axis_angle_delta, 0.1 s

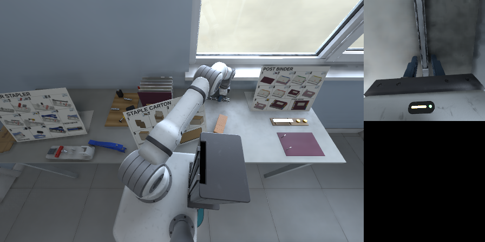R -291 -628 20, 0 0 -100, -6 -100 0, 32. Base. Head -85 58. Camera -71 81 793, 5 -53 -85, -100 -9 0

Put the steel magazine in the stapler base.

position: 0.1 0.1 -0.5; rotation: -0.92 0.26 -0.30 0.1; gripper: 3.1
base: 0.0 0.0 0.0
